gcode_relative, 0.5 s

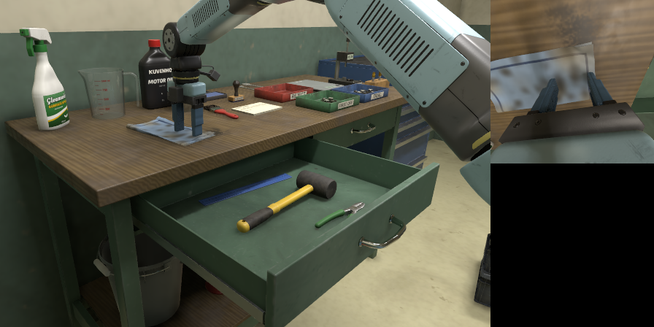R 654 -676 178, 1 0 -100, -79 61 0, 58. Camera 493 259 457, 1 -93 -37, -100 -1 1

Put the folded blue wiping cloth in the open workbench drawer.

G91 G1 X-0.8 Y0.5 Z-11.7
